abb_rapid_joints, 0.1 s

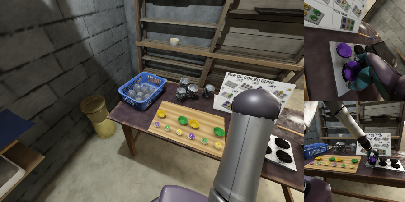R joints -1 48 -30 97 -4 9 43, 572 -249 46, 0 0 -100, 59 -80 0, 60, tips 15 9 125, 24 85 126, 6 83 125, -10 41 63, -22 40 57. Torso joints 705. Camera 18 183 744, 66 26 -70, 36 -93 0
MoveAbsJ [-0.9,47.7,-30.1,97.2,-3.7,9.0,42.6], vmax, fine, tool0;
g_MoveTo 59.7;
Set_thumb [15.1,9.1,124.6];
Set_index [23.9,85.1,125.6];
Set_middle [6.1,82.6,125.3];
Set_ring [-9.7,41.0,62.6];
Set_little [-21.5,40.0,56.7];
Set_torso [705.2];

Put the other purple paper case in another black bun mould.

MoveAbsJ [-0.8,47.6,-29.9,97.1,-3.7,9.2,42.5], vmax, fine, tool0;
g_MoveTo 59.1;
Set_thumb [15.0,8.0,124.5];
Set_index [23.8,83.8,125.6];
Set_middle [6.1,81.0,125.4];
Set_ring [-9.8,41.1,63.2];
Set_little [-21.3,40.0,56.3];
